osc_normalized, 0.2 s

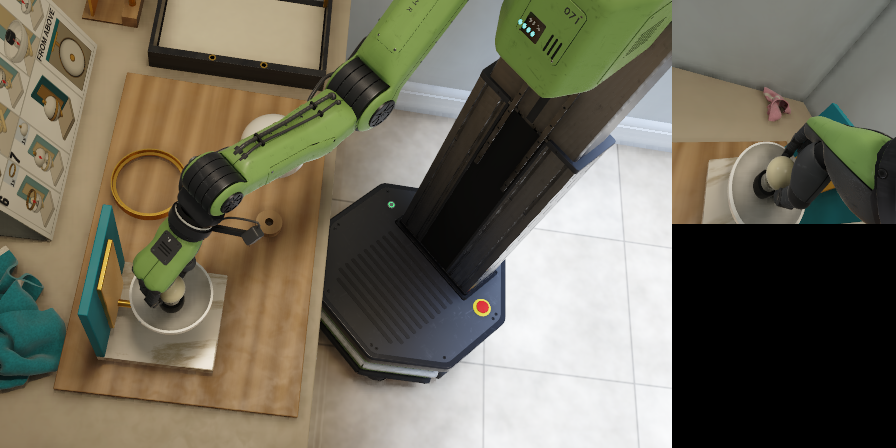R 665 -110 178, 0 0 -100, 99 12 0, 23, tips 7 19 124, 17 70 125, 7 45 69, -10 42 62. Base. Camera 864 253 1357, -37 -23 -90, -76 63 15

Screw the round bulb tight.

[0.000, 0.000, 0.000, 0.000, 0.000, 0.000, 0.81, -0.009, -0.055, 0.007, -0.006, 0.054, 0.008, 0.000, 0.000, 0.000, 0.000, 0.000, 0.000, 0.000, 0.000, 0.000]
